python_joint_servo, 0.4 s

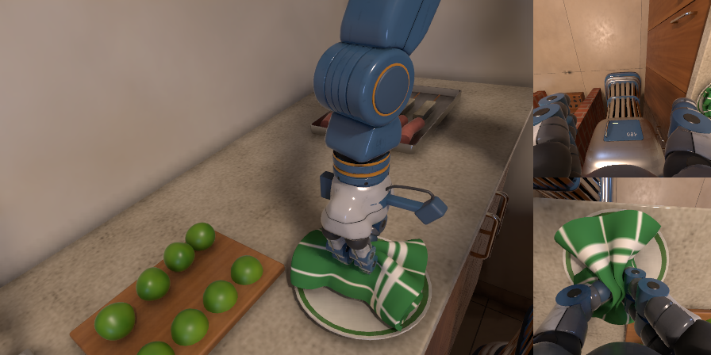R joints 6 25 -27 118 -13 30 -19, 372 -370 983, 0 0 -100, 100 0 0, 3, tips 0 -18 116, 15 7 119, -15 8 119. L joints -45 43 -29 88 1 61 112, 483 -11 1120, 0 0 -100, 0 -100 0, 115, tips 0 72 116, 15 -71 117, -15 -71 117. Torso joints 255. Camera 681 -220 1318, -62 -58 -53, -62 77 -13
right.servo_j([0.098, 0.436, -0.464, 2.056, -0.221, 0.526, -0.323])
right.gripper.move(0.003)
right.move_thumb(0.000, -0.018, 0.116)
right.move_index(0.015, 0.007, 0.119)
right.move_middle(-0.015, 0.008, 0.119)
left.servo_j([-0.791, 0.746, -0.500, 1.530, 0.010, 1.067, 1.952])
left.gripper.move(0.115)
left.move_thumb(0.000, 0.072, 0.116)
left.move_index(0.015, -0.071, 0.117)
left.move_middle(-0.015, -0.071, 0.117)
torso.move(0.255)

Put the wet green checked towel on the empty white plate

right.servo_j([0.145, 0.521, -0.440, 2.049, -0.201, 0.444, -0.338])
right.gripper.move(0.000)
right.move_thumb(0.000, 0.001, 0.102)
right.move_index(0.015, -0.010, 0.109)
right.move_middle(-0.015, -0.008, 0.109)
